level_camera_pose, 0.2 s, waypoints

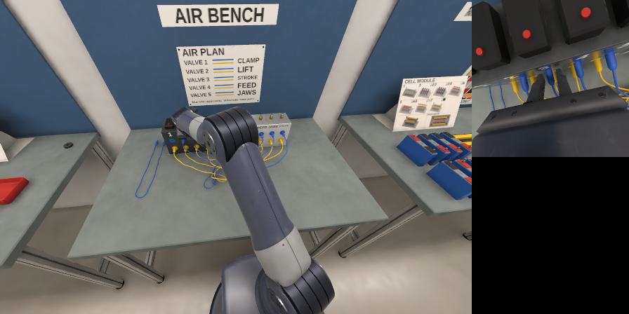R -203 547 642, -6 87 50, 99 0 12, 26. Base. Camera 657, 0 72 69, 100 0 0
R449637410494587550599500512026 B500500500

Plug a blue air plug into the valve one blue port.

R450627403494587550599501511026
